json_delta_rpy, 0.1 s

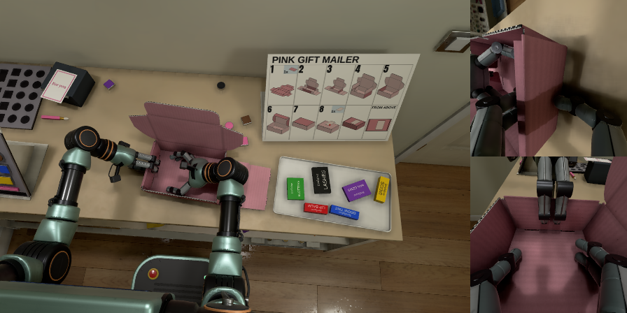R 454 -30 26, 12 81 -58, 99 -7 10, 84, tips 0 -51 145, 12 49 147, -12 50 147. L 464 34 27, -5 -65 -76, 6 76 -65, 14, tips 0 16 130, 12 -15 132, -12 -16 132. Base. Camera 165 -245 1004, 34 2 -94, 7 -100 0

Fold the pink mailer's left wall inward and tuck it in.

{"right": {"position": {"x": 0.5, "y": 0.5, "z": 14.0}, "rotation": {"roll": 0.5, "pitch": -0.4, "yaw": 0.1}, "grip": 0.70}, "left": {"grip": 0.00}}
